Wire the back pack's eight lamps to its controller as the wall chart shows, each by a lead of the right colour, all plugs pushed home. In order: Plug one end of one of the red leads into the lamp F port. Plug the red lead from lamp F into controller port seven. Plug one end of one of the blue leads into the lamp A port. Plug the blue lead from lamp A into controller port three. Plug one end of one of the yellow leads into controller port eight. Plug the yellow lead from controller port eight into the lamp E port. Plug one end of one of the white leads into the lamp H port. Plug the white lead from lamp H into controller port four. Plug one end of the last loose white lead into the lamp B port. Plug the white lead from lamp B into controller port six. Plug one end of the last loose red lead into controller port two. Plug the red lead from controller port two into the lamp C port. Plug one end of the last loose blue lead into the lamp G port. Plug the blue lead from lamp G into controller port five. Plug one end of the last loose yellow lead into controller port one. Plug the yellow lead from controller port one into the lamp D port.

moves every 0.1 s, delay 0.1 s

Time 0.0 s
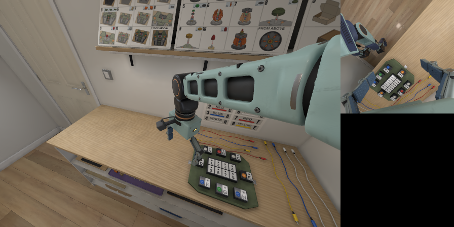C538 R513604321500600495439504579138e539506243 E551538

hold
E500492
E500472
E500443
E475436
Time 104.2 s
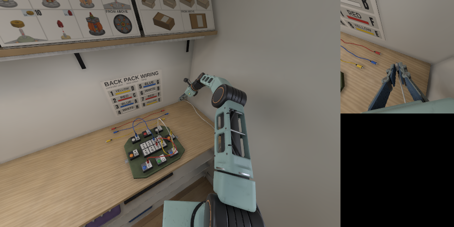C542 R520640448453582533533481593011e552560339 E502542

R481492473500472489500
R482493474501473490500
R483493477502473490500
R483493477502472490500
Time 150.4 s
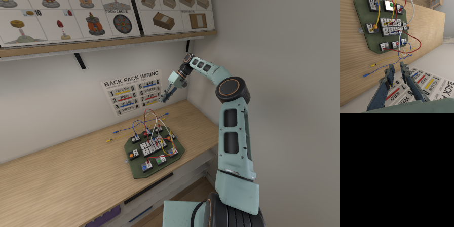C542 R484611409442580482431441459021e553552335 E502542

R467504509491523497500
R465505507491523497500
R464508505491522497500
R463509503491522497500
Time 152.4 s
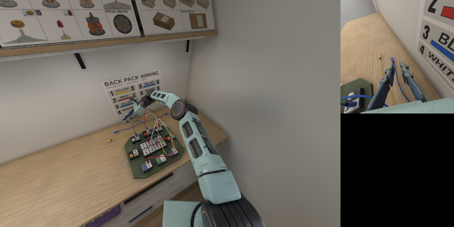C542 R414655397423559476470500596021e515583344 E502542

R495511498
R498505500
hold
hold
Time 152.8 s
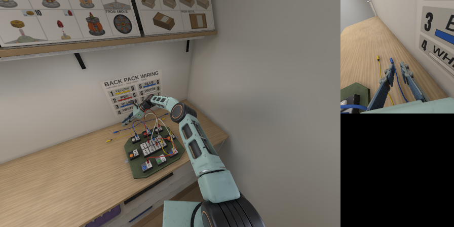C542 R413658397421557477472501596021e514585344 E502542

hold
R496501497500500500505
R491503493
R484506488e498501499
R480508485
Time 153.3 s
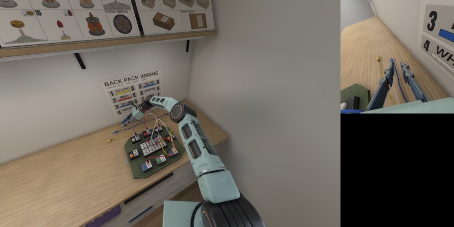C542 R410659395421557477472501596026e513585344 E502542

R479510483
R479511484
R484511489
R491511494
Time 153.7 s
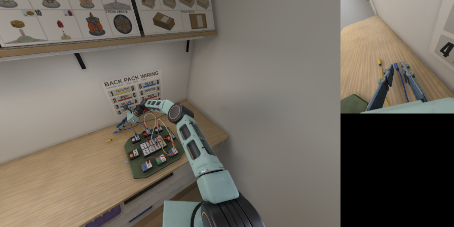C542 R401664388421557476472501596026e510587343 E502542

R495509497
R498507499
R499504500
hold
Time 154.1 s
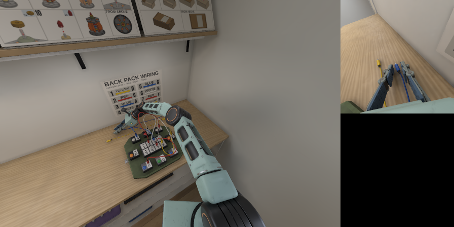C542 R399668387421557477472501596027e508589343 E502542

hold
R500500500500501500474
hold
hold
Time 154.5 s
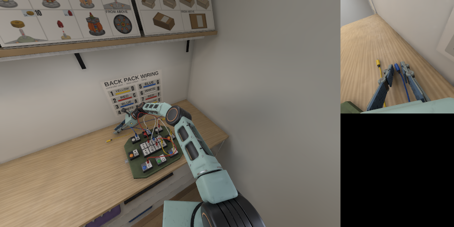C542 R399668387421557477473501596019e509589343 E502542

hold
hold
hold
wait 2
R500495500
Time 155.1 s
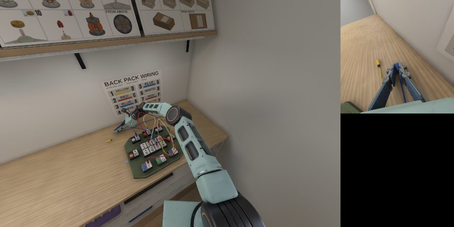C542 R399668387421557477473501596011e509589343 E502542

R499489499500499499500
R495479492501499498500
R490470483501498497500
R485462472501497495500
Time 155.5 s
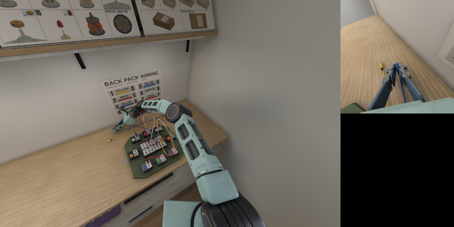C542 R397659383423559477471500596011e509580342 E502542

R480459461502496493500
R477460452503495491500
R477462449503495491500
R477464448503495491500
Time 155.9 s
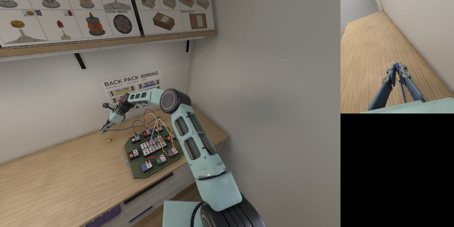C542 R387640361433570475465500594011e502558334 E502542

R476465446504494491500e477462469
R476467444504494491500e477467467
R477468443504495491500
R479468443505495491500
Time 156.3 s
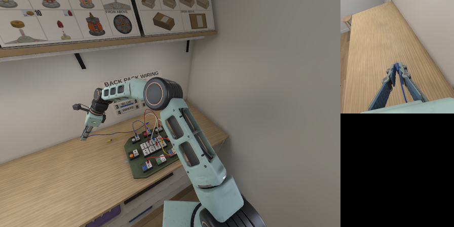C542 R378627340444579474458500591011e492542319 E502542

R481468443505495491500
R482468442505494491500
R482468440506494491500
R485470439507494490500
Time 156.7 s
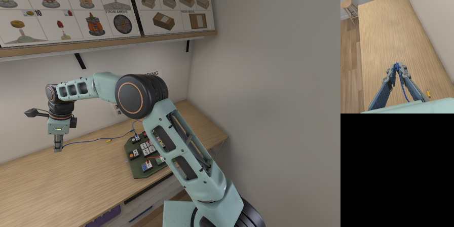C542 R370614315457587477451499587011e481534302 E502542

R488470439507494490500
R495472441508493489500
R504474444509492487500
R520481456510492487500
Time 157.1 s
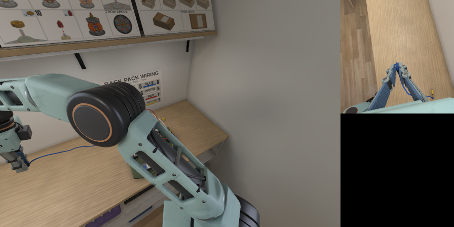C542 R370600288477596486440497580011e472532284 E502542

R536489471510492487500e505486479
R551497489510492487500
R560503502509493487500
R563509511508493488500
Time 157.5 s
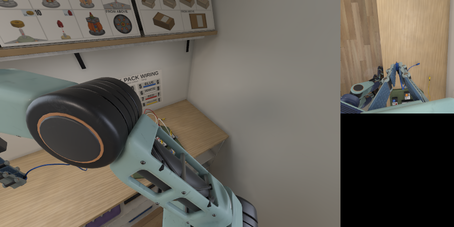C542 R389599284494600498432497574011e480522277 E502542

R564512516508494489500
R563515519508494490500
R563516521508495491500
R561517522507495491500
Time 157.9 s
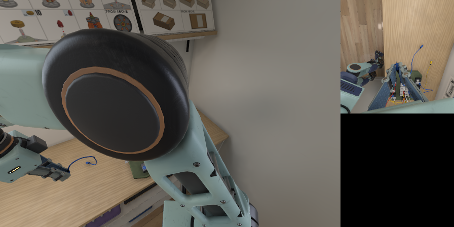C542 R417604292507599511426498567011e495511273 E502542

R561519522507495491500
R561520524508495492500
R560521525508495493500
R558523526507496493500
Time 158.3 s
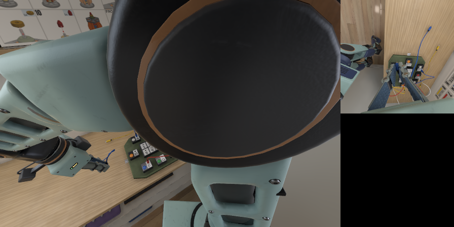C542 R447614304517595524420499560011e508506268 E502542

R556525527507496493500
R552526527507496494500
R548526527507497494500
R541526525506497495500
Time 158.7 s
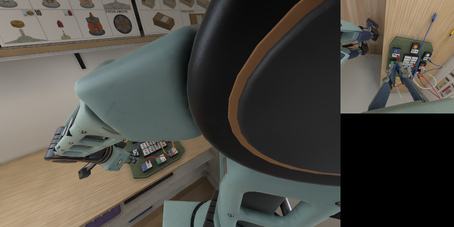C542 R467623314523591534417500556011e514504267 E502542

R534526524505497496500
R527525522505498497500
R524526522504499497500
R522526521504498498500
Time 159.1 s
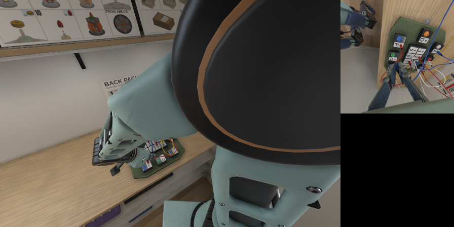C542 R481636326528587541416502554011e511505271 E502542

R521525520504498498500
R516522515503499498500
R511520510502499499500
R506517506
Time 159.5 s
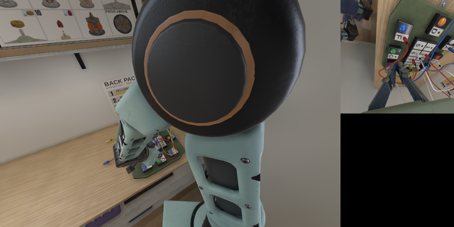C542 R488644331529585545415502552011e505508276 E502542

R502514502
R500510500
R500507500
R500503500
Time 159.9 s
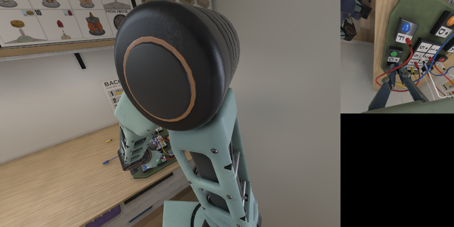C542 R488649332529585545414501552011e501510279 E502542

hold
hold
R500502500499500501500
R499504501499500502500
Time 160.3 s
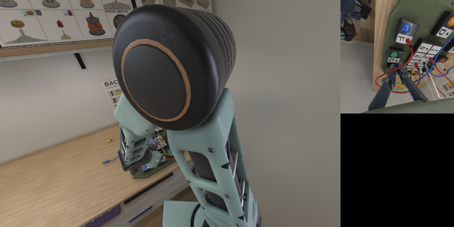C542 R488650332528585544414501552011e501510279 E502542

R500507501
R500510500
R500511500
R500511500
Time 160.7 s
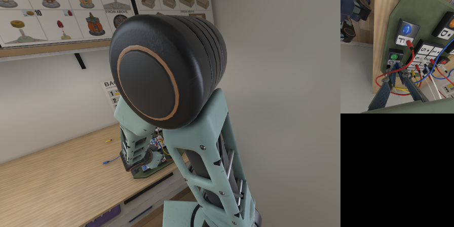C542 R488653332527585545414500552011e498512281 E502542

R500510500
R500506500
R500504501
R500501501
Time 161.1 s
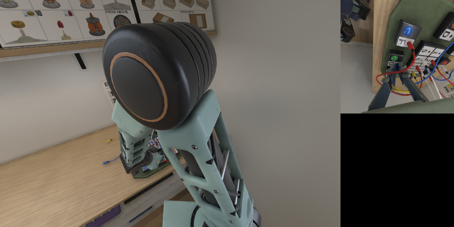C542 R488654332528585545414500552011e498512281 E502542

hold
hold
R500500501
R500499501
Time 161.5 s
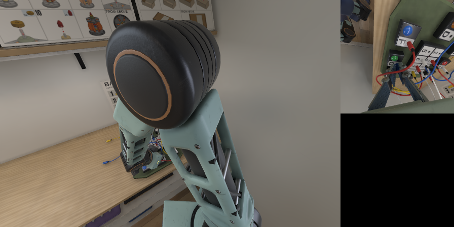C542 R488653332527585544414500552011e498512281 E502542

hold
hold
R500501501
R500502501500500500515
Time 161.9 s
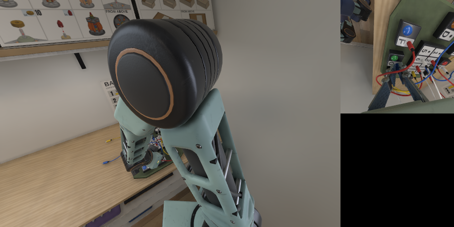C542 R488653332527586544414500552011e499512281 E502542

R500503501500500500510
hold
hold
R499498499
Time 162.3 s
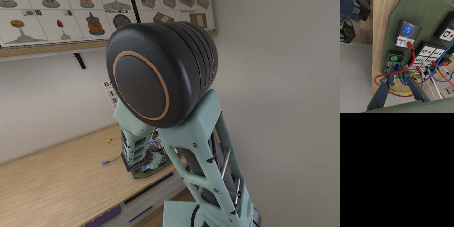C542 R488654332527586544414500552021e498512282 E502542

R499493498
R498486496
R496477494
R493470494499501500500
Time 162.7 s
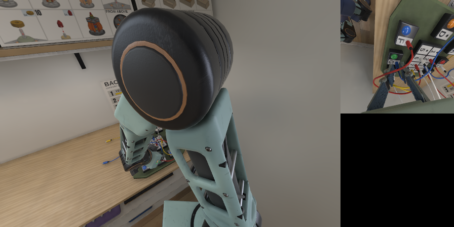C542 R487646330527586544414500552021e503509278 E502542

R489461497499502501500
R486454503498502502500
R483450507497503503500
R478449510496504504500
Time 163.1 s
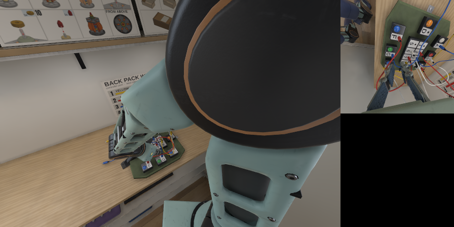C542 R481629331525588541416499554021e515504269 E502542

R472452510495506504500
R466455510493507504500
R459463508492509506500
R454471506490511507500
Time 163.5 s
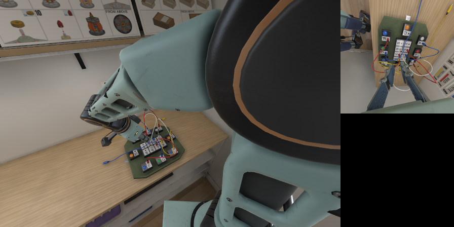C542 R464608335521594527424498565021e516504270 E502542

R449481503489512508500
R446492501488513510500
R446505500488515512500
R450517500488515513500
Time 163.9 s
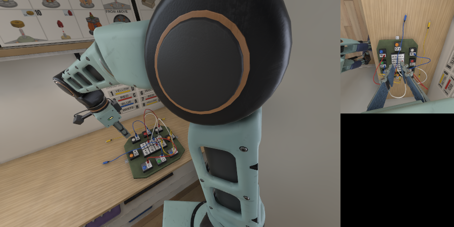C542 R444606334512599509436500577021e505509281 E502542

R455528499489515515500
R460537499490515516500
R467544500491515516500
R472548501492514516500
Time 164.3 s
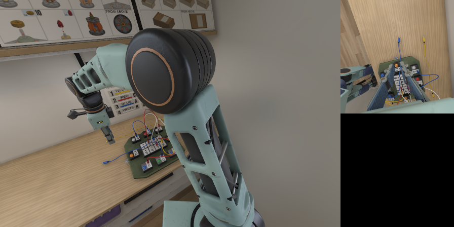C542 R424623333487599492457502590021e499516291 E502542

R477550501493513516500
R480551500494512515500
R484551500496511513500
R486549500497509511500e499518527
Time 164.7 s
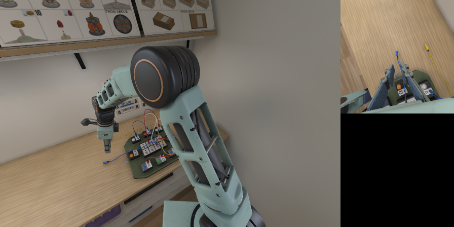C542 R416642332468594488470502595021e497522301 E502542

R490542500499506508500
R494534500499504506500
R497522499
R499513500500501501500
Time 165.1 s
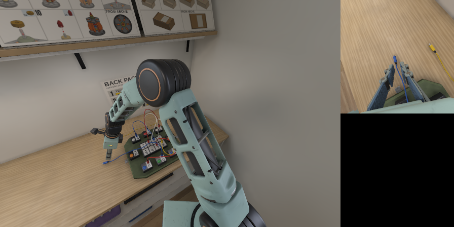C542 R412657332460591488476502597021e496529309 E502542

hold
hold
hold
R499503498499500504500
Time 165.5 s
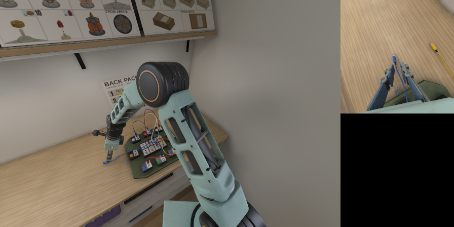C542 R412658332459591489476502597021e495530310 E502542

R497505497498501508500
R496508497497501514500
R493510495496501519500
R493511496495501520500
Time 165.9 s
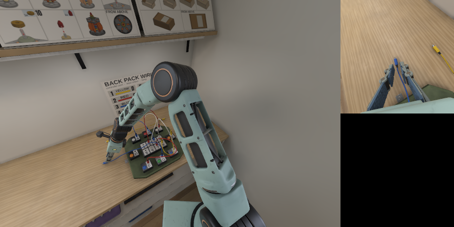C542 R409662329440579485478501597021e507537323 E502542

R493510496495501519500
R493510497497501515500
R495510498499500509500
R497509498499500504500
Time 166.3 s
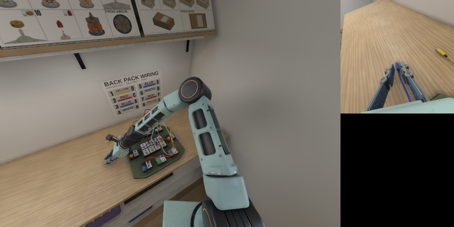C542 R406666328428567483478501598021e523557339 E502542

R498507500
R499504500
hold
hold
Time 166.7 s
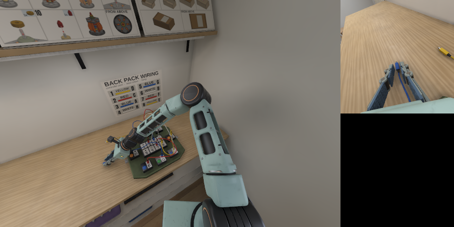C542 R405667328427566483478501598021e524560340 E502542

hold
R500500500500500500479
hold
hold
hold
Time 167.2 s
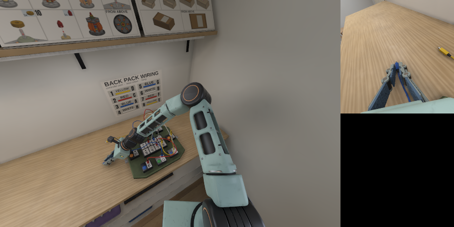C542 R405667328427566483478501598012e524560340 E502542

hold
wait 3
R500495500
R500489500
R501480499501499497500
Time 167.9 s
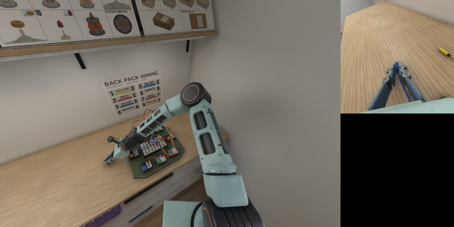C542 R405665328427566483478501598011e524558339 E502542

R503472499502498493500
R506468498504497487500
R508468499505495482500e457433439
R510471502506495480500e457446437
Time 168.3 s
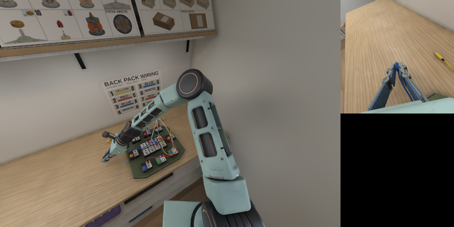C542 R408653328440578483474500596011e512534322 E502542

R513476505507494479500e461462442
R516480506508494478500e467476452
R518484507508494478500
R520486508509494478500
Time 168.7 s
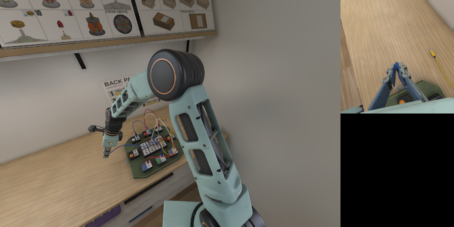C542 R416644330468594488465500594011e498522302 E502542

R522487508509494479500
R523489509510494479500
R526491509510493479500
R530494509510493480500
